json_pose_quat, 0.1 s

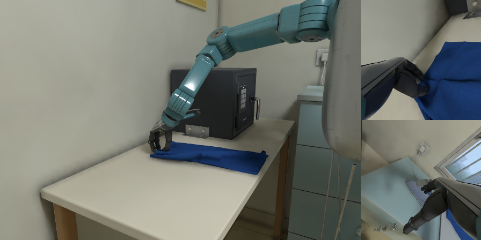R 403 76 1125, -1 0 -100, 100 0 -1, 96, tips 15 -12 123, 21 106 124, 4 106 125. L -23 694 767, 1 1 -100, -18 -98 -1, 19, tips 15 -30 125, 21 -65 125, 4 -65 125. Camera -757 176 1091, 84 50 -23, 51 -86 -1
{"right": {"position": [0.403, 0.076, 1.125], "rotation": [0.002, -0.707, -0.707, 0.002], "gripper": 0.096, "thumb": [0.015, -0.012, 0.123], "index": [0.021, 0.106, 0.124], "middle": [0.004, 0.106, 0.125]}, "left": {"position": [-0.023, 0.694, 0.767], "rotation": [0.006, -0.996, 0.090, -0.003], "gripper": 0.019, "thumb": [0.015, -0.030, 0.125], "index": [0.021, -0.065, 0.125], "middle": [0.004, -0.065, 0.125]}}

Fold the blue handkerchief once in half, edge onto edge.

{"left": {"position": [-0.024, 0.691, 0.767], "gripper": 0.011, "thumb": [0.015, -0.035, 0.125], "index": [0.021, -0.061, 0.125], "middle": [0.004, -0.060, 0.125]}}
